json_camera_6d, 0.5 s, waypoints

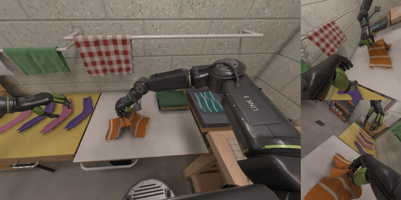R -139 89 564, -1 71 71, -100 2 -3, 1, tips 16 43 122, 22 60 126, 4 58 125, -13 54 122, -27 55 109. L -414 51 475, 23 50 84, -67 71 -24, 45, tips 15 -17 124, 21 -77 126, 4 -77 126, -13 -78 121, -28 -80 110. Base. Head -8 45. Camera 586, 0 -71 -71
{"right": {"position": [-0.139, 0.089, 0.564], "rotation": [0.035, 0.706, -0.708, -0.999, 0.021, -0.029], "gripper": 0.001, "thumb": [0.016, 0.043, 0.122], "index": [0.022, 0.060, 0.126], "middle": [0.004, 0.058, 0.125], "ring": [-0.013, 0.054, 0.122], "little": [-0.027, 0.055, 0.109]}, "left": {"position": [-0.414, 0.051, 0.475], "rotation": [0.709, 0.505, -0.492, -0.668, 0.706, -0.237], "gripper": 0.045, "thumb": [0.015, -0.017, 0.124], "index": [0.021, -0.077, 0.126], "middle": [0.004, -0.077, 0.126], "ring": [-0.013, -0.078, 0.121], "little": [-0.028, -0.080, 0.110]}, "base": [0.000, 0.000, 0.000], "head": [-0.139, 0.785]}

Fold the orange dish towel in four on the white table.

{"right": {"position": [-0.136, 0.045, 0.525], "rotation": [0.018, 0.706, -0.708, -0.999, -0.009, -0.035], "gripper": 0.000, "thumb": [0.017, 0.057, 0.116], "index": [0.021, 0.049, 0.121], "middle": [0.004, 0.054, 0.123], "ring": [-0.013, 0.054, 0.122], "little": [-0.027, 0.055, 0.109]}, "left": {"position": [-0.414, 0.051, 0.475], "rotation": [0.709, 0.505, -0.492, -0.668, 0.706, -0.237], "gripper": 0.045, "thumb": [0.015, -0.017, 0.124], "index": [0.021, -0.077, 0.126], "middle": [0.004, -0.077, 0.126], "ring": [-0.013, -0.078, 0.121], "little": [-0.028, -0.079, 0.110]}, "base": [0.000, 0.000, 0.000], "head": [-0.142, 0.786]}
